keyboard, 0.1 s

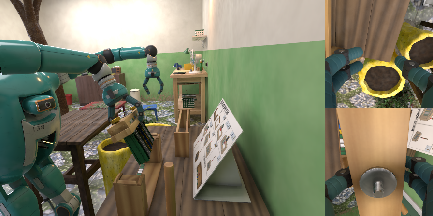R -124 229 636, 45 88 -14, 89 -45 6, 53, tips 0 -36 145, 12 34 146, -12 34 146. L -64 221 1125, 0 100 0, -100 0 -2, 46, tips 0 32 145, 12 -31 146, -12 -31 146. Base. Camera 504, -2 28 96, 100 6 0

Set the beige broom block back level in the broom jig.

R> d2 w1 i1 e1 j2 x15
